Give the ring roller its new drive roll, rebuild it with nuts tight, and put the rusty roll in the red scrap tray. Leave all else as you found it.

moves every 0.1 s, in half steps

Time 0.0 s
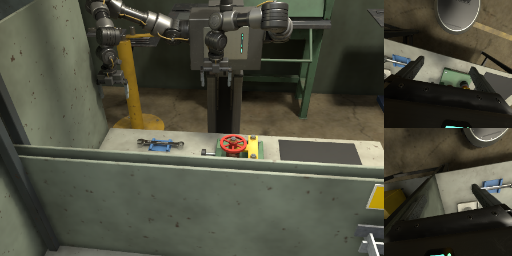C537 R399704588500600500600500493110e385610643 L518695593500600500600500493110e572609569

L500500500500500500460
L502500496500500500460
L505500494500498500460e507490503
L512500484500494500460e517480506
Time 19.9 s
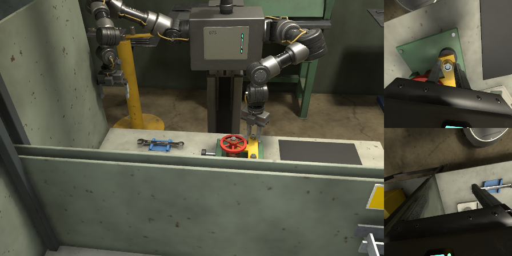C537 R399704588500600500600500493110e385610643 L556726534500600500574500432031e608633556

L500500500500624500500
L500500500500628500500e489472506
L502500501500628500500
L502498501500626500500
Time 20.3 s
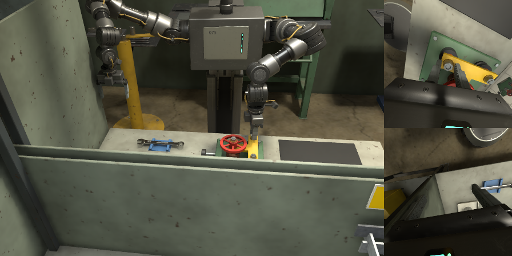C537 R399704588500600500600500493110e385610643 L556726534500600500494500400031e605627557

L502500501500626500500e488474508
L500500500500626500500
L499500502500624500500e492490503
L500500500500626500500
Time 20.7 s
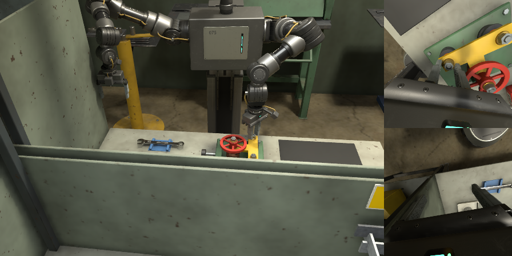C537 R399704588500600500600500493110e385610643 L555726535500600500418500443031e603623558

L500500500500626500500e503502499
L500498500500626500500
L500500500500626500500e503504499
L500498500500626500500
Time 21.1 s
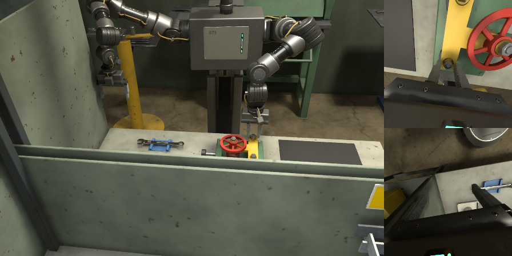C537 R399704588500600500600500493110e385610643 L555726534500600500404500528031e602623558

L500500500500626500500e503504499
L500498500500626500500
L502502501500626500500e507504499
L501500498500624500500
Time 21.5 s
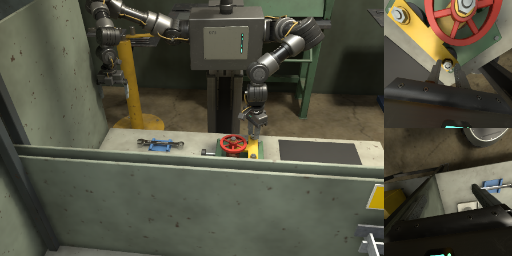C537 R399704588500600500600500493110e385610643 L556726535500600500462500592031e602623559

L500502500500624500500e503504499
L498498499500626500500e503504499
L500500500502622501500
L501500498500614500500e497494501
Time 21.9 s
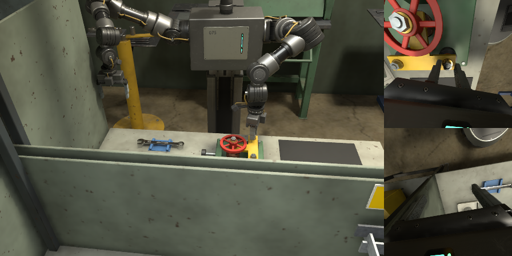C537 R399704588500600500600500493110e385610643 L555726534500600500545500589031e602623558

L500500500500592500500e503502499
L499500502500570500469
L501500498500538500500
L501498498500514500500
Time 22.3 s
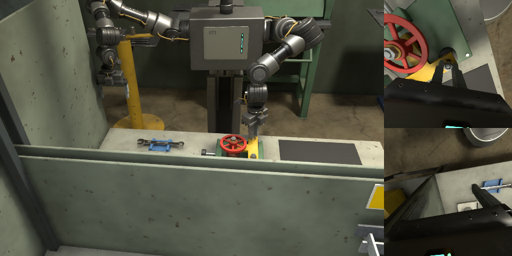C537 R399704588500600500600500493110e385610643 L555726534500600500578500563019e602623558

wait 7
L502498501
hold
hold
L501498503500452500500
L503498503500404500500
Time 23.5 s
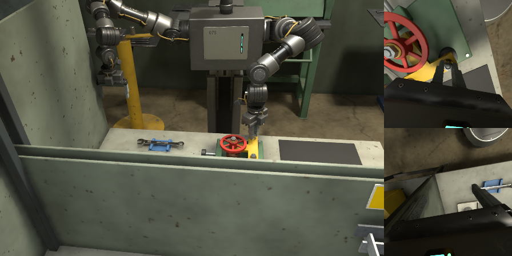C537 R399704588500600500600500493110e385610643 L555726534500600500570500571018e603624558

L503498503500378500500
L503496503500374500500
L503496503500376500500
L503496503500376500500
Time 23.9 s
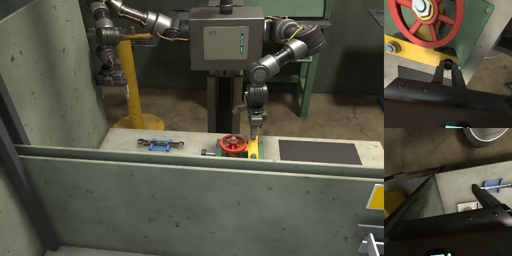C537 R399705588500600500600500493110e385610643 L555726534500600500492500600018e606629557

L503496503500376500500
L503496503500376500500
L503498503500374500500e508518497
L503498503500376500500e500500500
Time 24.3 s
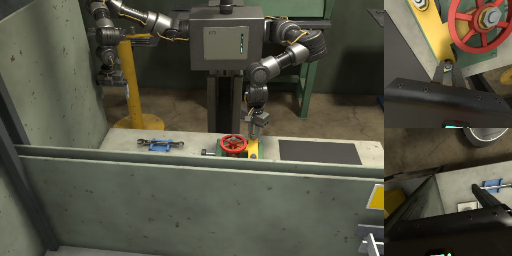C537 R399705588500600500600500493110e385610643 L555726534500600500418500558018e608634556

L503498503500374500500
L503498503500376500500e500500500
L503498503500376500500e502498501
L503498503500378500500e500500500
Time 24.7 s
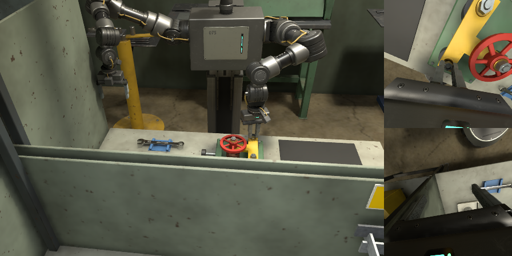C537 R399705588500600500600500493110e385610643 L555726534500600500403500474018e608634556

L503498503500376500500e500498500
L501498503500376500500
L502498501500376500500e499494502
L504498502500374500500
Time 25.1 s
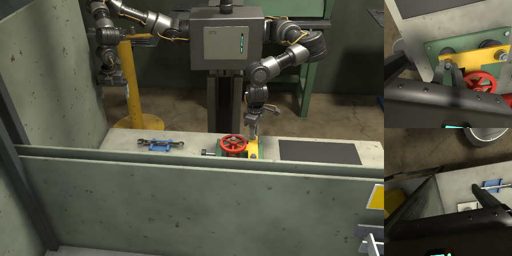C537 R399705588500600500600500493110e385610643 L555726534500600500459500409018e608634556

L504498502500376500500e499492502
L503498503500376500500e502496501
L503498503500378500500e500498500
L503498503500376500500e502498501
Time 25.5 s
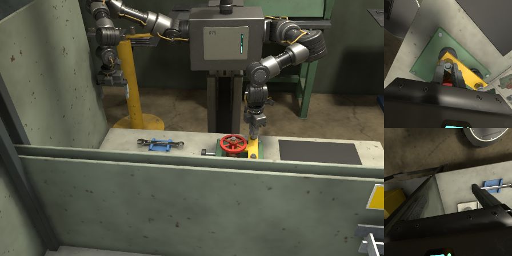C537 R399705588500600500600500493110e385610643 L555726534500600500543500410018e608634556

L503498503500376500500
L503498503500386500515
L503498503500426500513
L503498503500468500500
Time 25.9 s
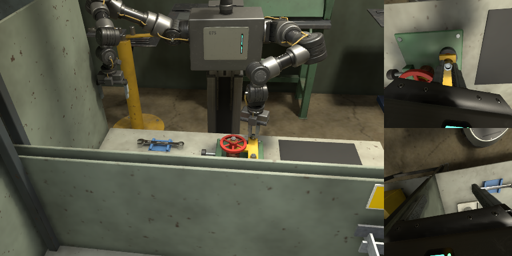C537 R399704588500600500600500493110e385610643 L556726534500600500593500463023e609636556

hold
L500500500500502500500e502494501
L500502500500518500500e499490502
L500500500500540500500
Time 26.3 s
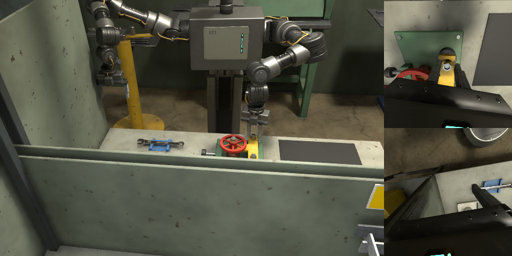C537 R399704588500600500600500493110e385610643 L556726534500600500592500462031e609635556

L502500501502576501500
L500498500500606500500
L500500500500620500500e491474505
L499500502500624500500
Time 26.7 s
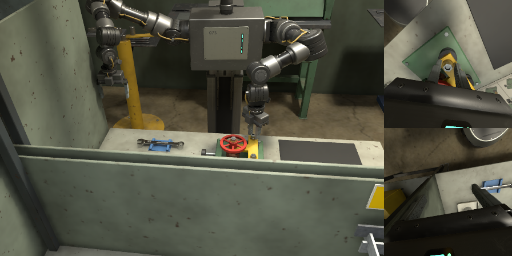C537 R399704588500600500600500493110e385610643 L556726534500600500549500413031e608632556

L501500503500626500500
L499498502500626500500e489474506
L500498500500626500500
L501498498500626500500
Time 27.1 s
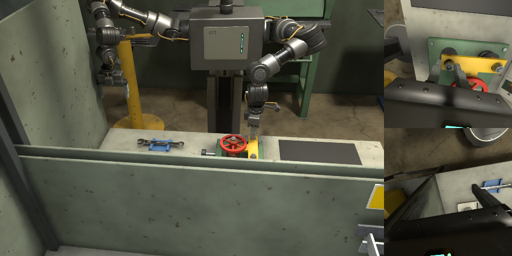C537 R399704588500600500600500493110e385610643 L556726535500600500462500408031e605627557

L501500498500624500500e486474507
L498498499500624500500
L498498499500624500500e492490503
L500498500500626500500
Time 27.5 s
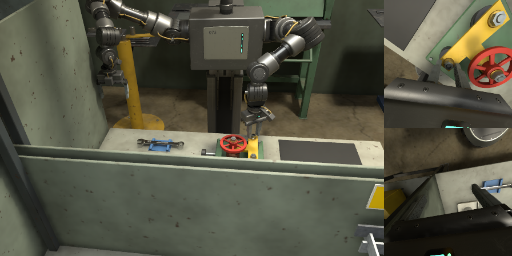C537 R399704588500600500600500493110e385610643 L555725534500600500404500471031e603623558

L500500500500626500500e504502500
L502500501500626500500
L502502501500624500500e503504499
L500500500500626500500
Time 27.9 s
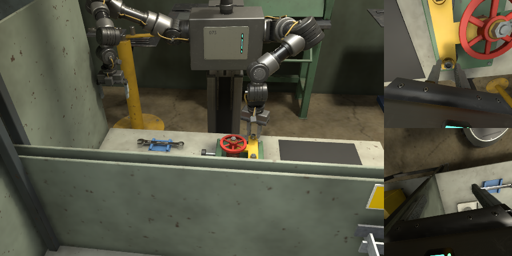C537 R399704588500600500600500493110e385610643 L556725534500600500417500556031e603623559

L500502500500626500500e507504499
L500500500500626500500
L502500501502626501500e507504499
L500500500500624500500e507504499
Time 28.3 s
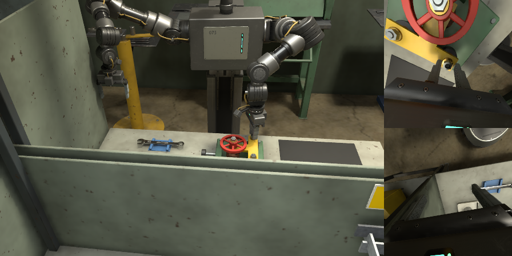C537 R399704588500600500600500493110e385610643 L556726534500600500493500600031e603623559

L500502500500620500500
L500500500500614500500e495494502
L500498500500592500500e503502499
L502500501500568500469
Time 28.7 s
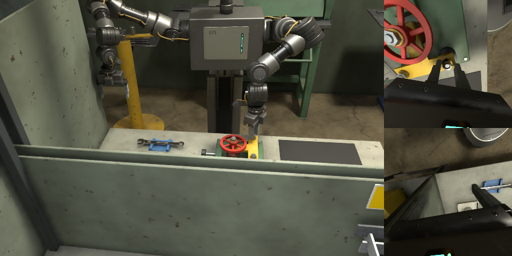C537 R399704588500600500600500493110e385610643 L555726535500600500565500576031e603623559

L503500499500538500500
hold
L503500503
hold
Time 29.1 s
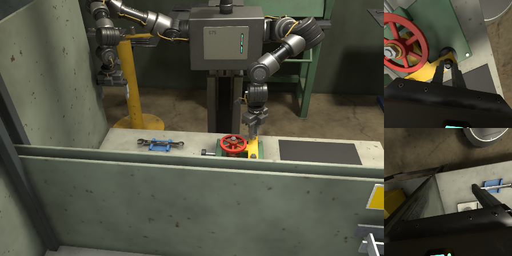C537 R399705588500600500600500493110e385610643 L555726534500600499577501564018e603623559

hold
hold
L503500503501450498500
L503500503501400498500
L503498503502376501500
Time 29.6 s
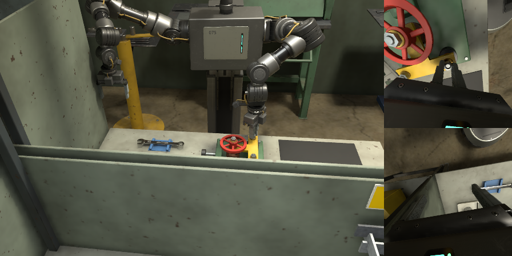C537 R399705588500600500600500493110e385610643 L555726534500600500553500585018e604625558

L503498503502374501500
L503500503500370500500
L503500503500372500500
L503500503500374500500
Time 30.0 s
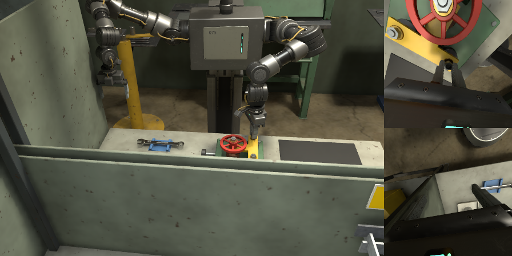C537 R399704588500600500600500493110e385610643 L555726534500600500467500595018e607630557

L503500503500372500500
L503498503502372501500e508518497
L503498503502372501500e500502500
L503498503500374500500
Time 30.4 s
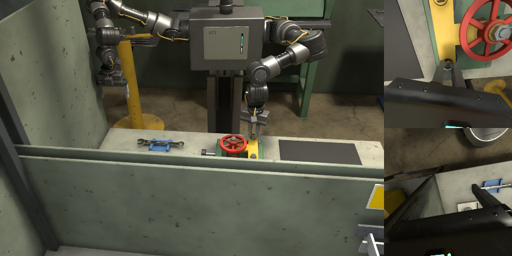C537 R399705588500600500600500493110e385610643 L555726534500600500406500534018e608634556

L503496503500372500500e497494501
L503496503502370501500
L503496503502370501500e497494501
L503496503502372501500e497496501
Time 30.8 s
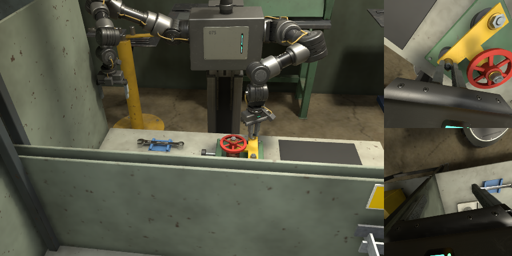C537 R399705588500600500600500493110e385610643 L555725534500600500415499448018e609634556

L503496503501372498500e497496501
L503496503501372498500e496498500
L503496503500374500500
L503496503500374500500e502496501
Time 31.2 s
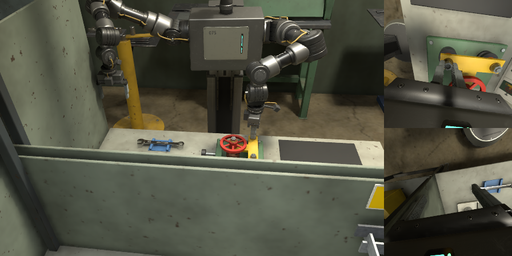C537 R399704588500600500600500493110e385610643 L555725534500600499485499401018e608634556

L503496503502378501500e497494501
L503492503502420501500
L503490503
L501492503501494498500
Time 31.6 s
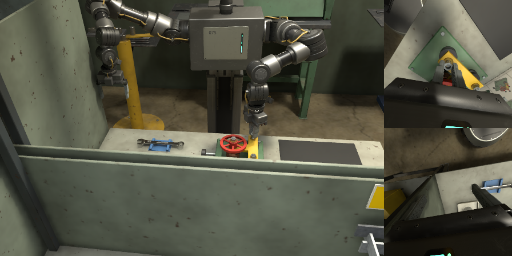C537 R399705588500600500600500493110e385610643 L555724534499600500542500409018e609633556

L501496503
hold
hold
hold
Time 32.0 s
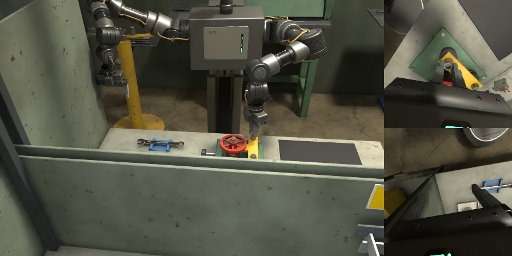C537 R399704588500600500600500493110e385610643 L556724535500600500542500409018e608633556

hold
L502486501
L504472500500504500500e503468508
L514458502500526500500e510446516
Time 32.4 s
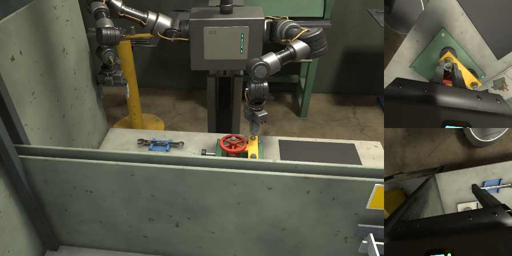C537 R399704588500600500600500493110e385610643 L556721534500600500541500409018e608630557

L534454507500550500500e528446520
L572464516500568500500e565454526
L608478524502578501500e600474531
L630490525502584501500
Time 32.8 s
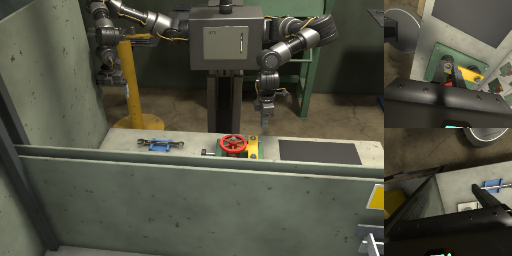C537 R399705588500600500600500493110e385610643 L569714537500600500498500400018e621621562

L639494523500588500500
L642502522500592500500
L638514520500592500500
L630532519501592498500
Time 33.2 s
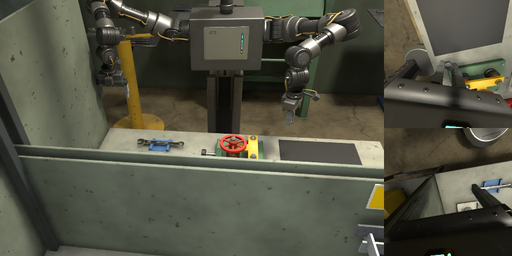C537 R399704588500600500600500493110e385610643 L597715542499600500439499421018e645621573

L620550518501592498500
L598578512498590499500e568564529
L574600506498584499500e552582515
L548612505498580499500e530592501
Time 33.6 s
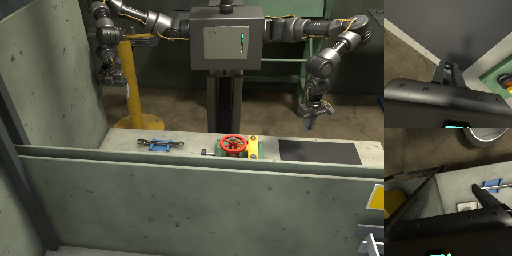C537 R399704589500600500600500493110e385610643 L618729545500600500404500472018e660633579

L524606505500572500500e515576496
L508588502500548500500e502566490
L499562497e503558495
L497536497e498534495
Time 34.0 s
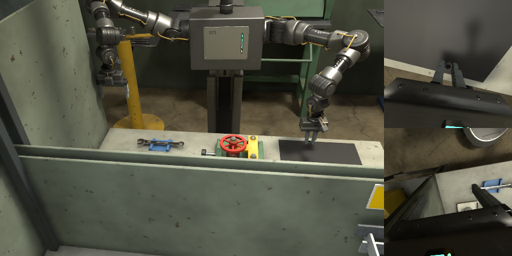C537 R399704588500600500600500493110e385610643 L621747545500600501400500506018e662647578

L497522501e499518497
L496508498
L497510501
hold
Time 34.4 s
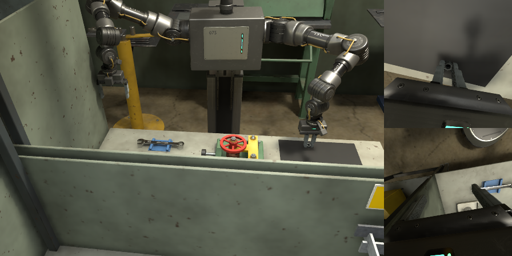C537 R399704588500600500600500493110e385610643 L621751545500600500400500506018e661649577

hold
hold
L500500500500500500515
hold
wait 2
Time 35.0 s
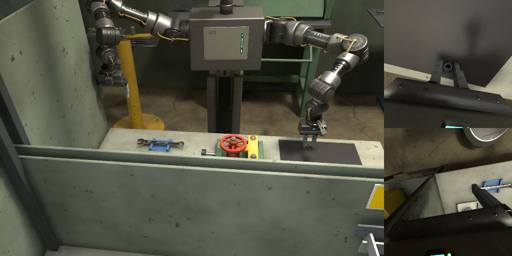C537 R399704588500600500600500493110e385610643 L621751545500600500400500506032e661650577

hold
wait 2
L500494500
L500486500
L500468500500506500500
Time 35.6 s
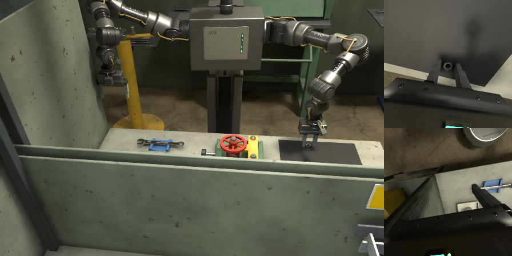C537 R399704588500600500600500493110e385610643 L621750545500600500400500506033e661649577

L499448502500512500500
L493420497498526499500
L481400493500540500500
L458390487500548500500e475428493
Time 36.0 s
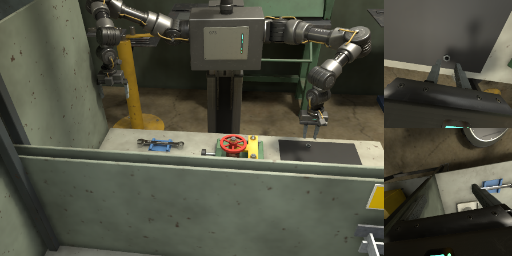C537 R399704588500600500600500493110e385610643 L619735544500600500403500523033e662640579

L435392483500552500500e454422481
L411406478501556498500e433432464
L395426474503556499500e415448454
L380456469502556501500e399464447
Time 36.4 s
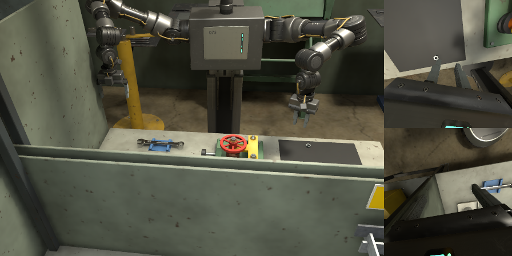C537 R399704588500600500600500493110e385610643 L603716540500600500418500558033e650627573

L368476465500558500500e387474445
L367490465500560500500e377484447
L369492464500560500500e376486458
L371498464499558502500
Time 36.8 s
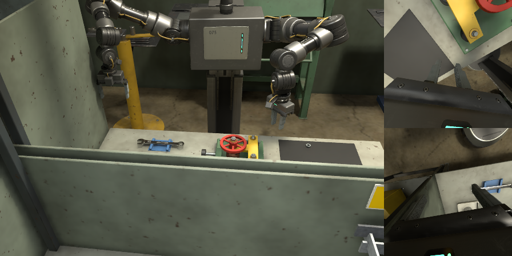C537 R399704588500600500600500493110e385610643 L576712533500600500449500586033e625622563

L371500464499558502500
L370502466499556502500
L374502468500552500500
L385500473500550500500
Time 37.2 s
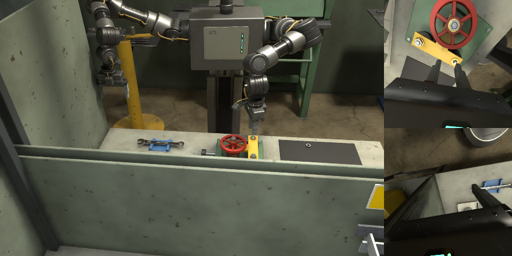C537 R399704588500600500600500493110e385610643 L549713526500600501487499599033e598623558

L404500480497546501500
L429500487497536501500
L458502491499522502500
L480500495
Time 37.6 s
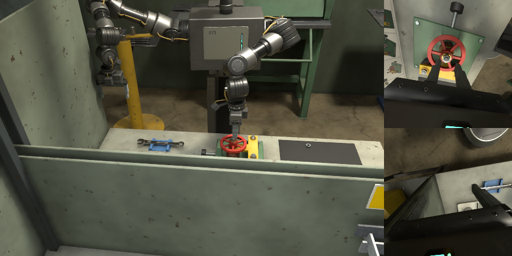C537 R399704588500600500600500493110e385610643 L533713523500600500513500599033e580624560

hold
L500500500
hold
hold
hold
